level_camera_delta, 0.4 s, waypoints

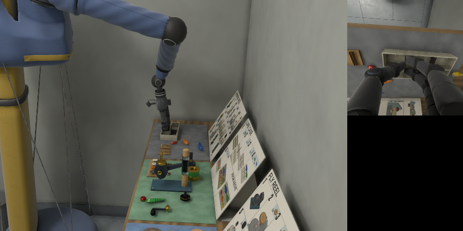R -22 749 2063, 17 99 3, 5 -4 100, 0, tips 0 -11 176, 15 10 178, -15 9 178. Camera 811, 1 32 95, 100 -3 0

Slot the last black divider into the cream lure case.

R498502500501500505500t500508496i500493497m500493497
